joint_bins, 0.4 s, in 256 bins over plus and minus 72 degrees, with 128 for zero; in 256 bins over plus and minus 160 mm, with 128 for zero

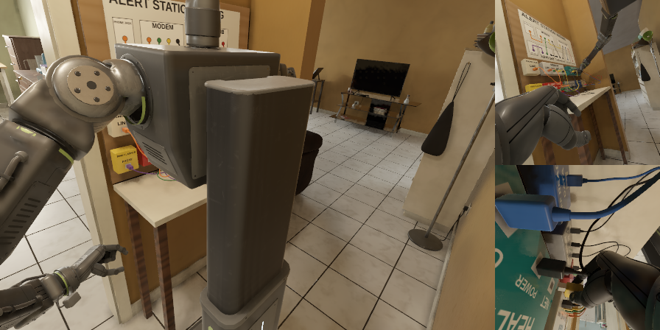R joints 74 71 -101 56 -15 71 -88, 534 -439 1051, 59 80 8, -19 24 -95, 2, tips 7 29 105, 13 48 106, 6 37 56, -8 35 50, -18 34 45. L joints -30 50 -27 94 -30 54 68, 192 166 831, -9 -77 -63, -55 57 -61, 17, tips 12 -19 104, 13 -60 106, 6 -37 62, -8 -34 55, -18 -33 50. Torso joints 831. Base. Camera -369 335 1386, 59 -68 -44, -73 -68 7

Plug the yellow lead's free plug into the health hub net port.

128 127 128 126 128 128 128 0 128 128 128 128 128 128 128 128 128 128 128 128 128 128 128 128 128 128 128 128 128 128 53 128 128 128 128 128 128 128 128 128 128 128 128 128 128 128 128 128 128 128
